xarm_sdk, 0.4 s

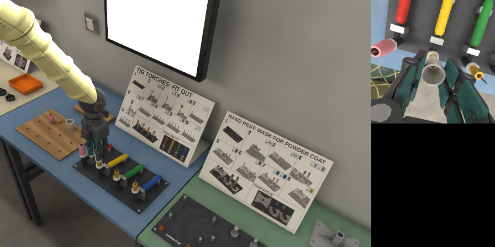R 564 -338 159, 0 0 -100, 0 -100 0, 29. Base. Camera 21 -1010 1026, 66 39 -64, 57 -81 10
arm.set_servo_cartesian([563.8, -338.4, 159.4, 180.0, 0.1, 0.1])
arm.set_gripper_position(224)
base.move(0.0, 0.0, 0.0)

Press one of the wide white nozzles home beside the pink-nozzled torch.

arm.set_servo_cartesian([564.1, -338.4, 154.0, 179.9, 0.2, 0.1])
arm.set_gripper_position(5)
